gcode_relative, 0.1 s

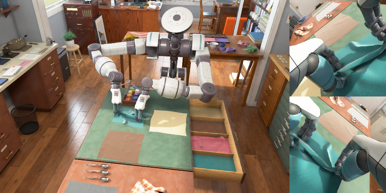R 686 -371 842, -1 0 -100, 99 12 -1, 0, tips 22 57 150, 25 74 154, 6 65 151. L 703 -209 820, 0 0 -100, -99 12 0, 30, tips 22 -33 153, 30 -82 154, 6 -84 155. Base. Camera 1984 13 1849, -83 -12 -55, -14 99 0

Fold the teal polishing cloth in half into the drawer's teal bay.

T2 G91 G1 X1.2 Y0.2 Z-0.3 A0.0 B0.0 C0.0 S12.6
T2 M100 (thumb) 0.8 -10.6 -2.8
T2 M100 (index) 0.0 6.7 -2.1
T2 M100 (middle) -0.4 3.8 -1.3
